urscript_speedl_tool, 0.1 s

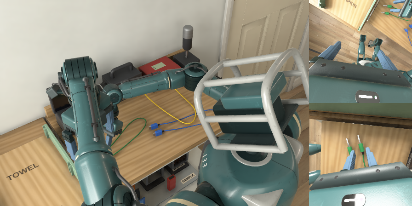R -205 946 828, -24 91 -35, -82 0 57, 32. L -160 628 571, 0 100 0, 60 0 80, 110. Base. Camera 988, -1 66 75, 100 1 0

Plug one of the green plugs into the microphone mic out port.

speedl(in_tool([0.001, -0.003, 0.058, 0.05, 0.00, -0.10]), a=5) # right
rq_move(182) # right
speedl(in_tool([0.000, 0.000, 0.000, 0.00, 0.00, 0.00]), a=5) # left
rq_move(0) # left
set_base([0.000, 0.000, 0.00])
